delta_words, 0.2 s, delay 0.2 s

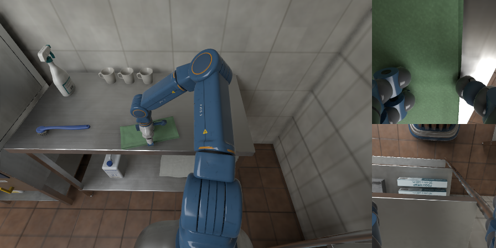R 399 535 -70, 0 100 0, 2 0 100, 115, tips 0 -72 116, 15 70 117, -15 70 117. L -176 707 482, -1 100 6, 25 6 -97, 44, tips 0 34 116, 15 -33 117, -15 -32 118. Camera 1636, 0 79 62, 100 0 0

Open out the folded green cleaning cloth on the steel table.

R right 0 L left 1 down 2 away 1 tipaway 0 close 1t500500500i500501500m500500500
